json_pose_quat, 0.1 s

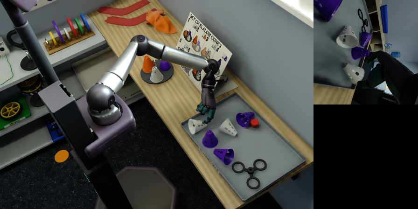R 444 -177 97, -56 18 -81, -30 -95 0, 68, tips 15 5 125, 24 88 125, 6 88 126, -10 40 66, -21 39 60. Base. Camera -191 -992 1434, 29 58 -76, 79 -60 -16
{"arm": {"position": [0.444, -0.177, 0.097], "rotation": [0.048, -0.940, 0.143, 0.306], "gripper": 0.068, "thumb": [0.015, 0.005, 0.125], "index": [0.024, 0.088, 0.125], "middle": [0.006, 0.088, 0.126], "ring": [-0.010, 0.040, 0.066], "little": [-0.021, 0.039, 0.060]}, "base": [0.000, 0.000, 0.000]}

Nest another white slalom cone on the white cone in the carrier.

{"arm": {"position": [0.443, -0.179, 0.090], "rotation": [0.048, -0.940, 0.143, 0.305], "middle": [0.006, 0.089, 0.126]}}
